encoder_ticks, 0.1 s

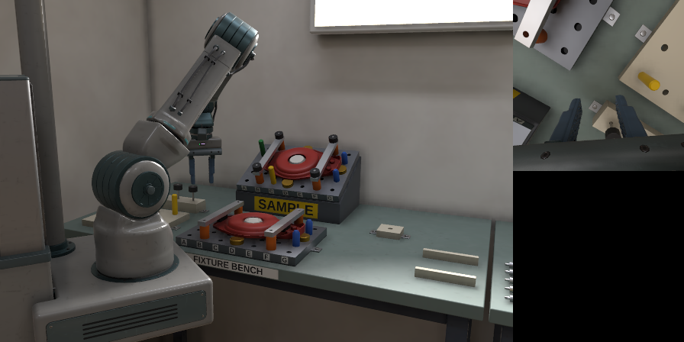R joints -17 43 55 100 -40 60 10, 355 423 117, 0 0 -100, -97 23 0, 42. Torso joints 499. Base. Camera -140 -925 455, 44 87 -22, 90 -45 0
1856,2537,2678,3184,1588,2729,2161,42,499,0,0,2048

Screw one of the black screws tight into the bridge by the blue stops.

1799,2589,2680,3101,1556,2770,2073,42,499,0,0,2048
